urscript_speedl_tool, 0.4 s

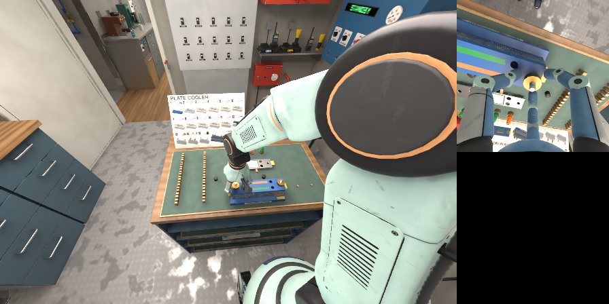R 30 569 317, 0 100 0, -99 0 12, 43, tips 0 -30 147, 26 15 147, -25 15 147. Base. Head -5 49. Camera 680, 0 75 66, 100 0 0

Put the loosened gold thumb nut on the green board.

speedl(in_tool([0.000, 0.000, 0.000, 0.00, -0.02, 2.17]), a=5)
rq_move(176)
set_thumb([0.000, 0.000, 0.000])
set_index([0.000, 0.000, 0.000])
set_middle([0.000, 0.000, 0.000])
set_base([0.000, 0.000, 0.000])
set_head([0.00, 0.00])
